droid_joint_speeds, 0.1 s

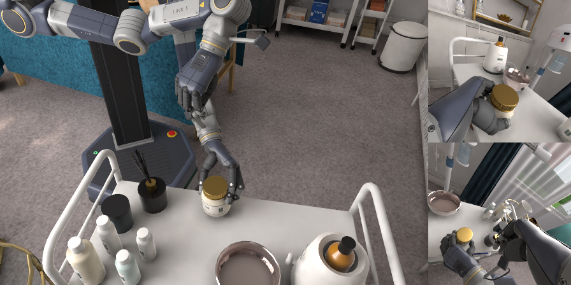R joints -56 88 30 26 -73 -114 88, 523 127 840, 0 0 -100, 48 -88 1, 0, tips 14 66 110, 21 47 123, 4 44 122, -11 48 119, -28 53 109. L joints 15 12 -27 94 -9 -40 76, 614 126 652, 59 -54 -60, -73 -67 -12, 60, tips 14 -13 124, 22 -87 128, 3 -89 126, -12 -87 121, -27 -89 109. Torso joints 331. Camera 1054 -61 1287, -67 28 -69, 37 93 1

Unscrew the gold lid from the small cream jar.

[0.00, 0.00, 0.00, 0.00, 0.00, 0.00, 0.00, 1.00, 0.000, 0.000, 0.000, 0.000, 0.000, 0.000, 0.000, 0.000, 0.000, 0.000, 0.000, 0.000, 0.000, 0.000, 0.000, 0.00, 0.00, 0.00, 0.00, 0.00, 0.00, 0.00, 0.53, 0.000, 0.000, 0.000, 0.000, 0.000, 0.000, 0.000, 0.000, 0.000, 0.000, 0.000, 0.000, 0.000, 0.000, 0.000, 0.000]
